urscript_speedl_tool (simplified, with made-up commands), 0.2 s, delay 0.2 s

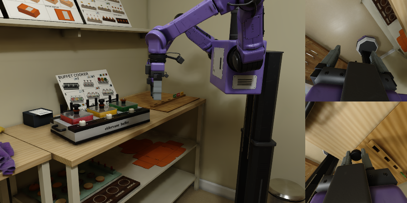R 10 360 1662, 0 100 0, -29 0 96, 32. L 20 202 950, 0 100 0, 1 0 100, 94. Base. Camera 472, 0 24 97, 100 -1 0

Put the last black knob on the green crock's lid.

right: speedl(in_tool([0.191, 0.006, -0.065, -0.01, -0.02, -1.71]), a=5)
right: rq_move(195)
left: speedl(in_tool([0.000, 0.000, 0.000, 0.00, 0.00, 0.00]), a=5)
left: rq_move(0)
set_base([0.000, 0.000, 0.00])
